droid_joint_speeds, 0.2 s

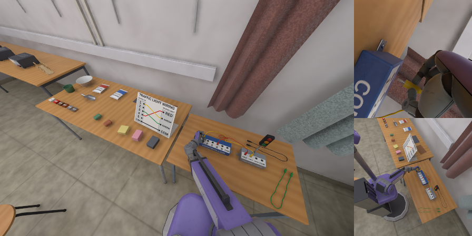R joints -37 57 54 -100 -49 41, 613 194 85, 60 -75 -29, 78 63 -2, 0, tips 18 36 104, 19 58 104, 7 34 79, -8 30 71, -17 31 63. Torso joints 709. Base. Head 23 49. Camera 28 203 926, 61 26 -75, 39 -92 0

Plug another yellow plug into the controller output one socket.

[-0.01, -0.02, 0.015, -0.03, -0.03, -0.01, 1.00, 0.000, 0.000, 0.000, 0.000, 0.000, 0.000, 0.000, 0.000, 0.000, 0.000, 0.000, 0.000, 0.000, 0.000, 0.000, 0.000, 0.000, 0.000, 0.00, 0.00, 0.00]
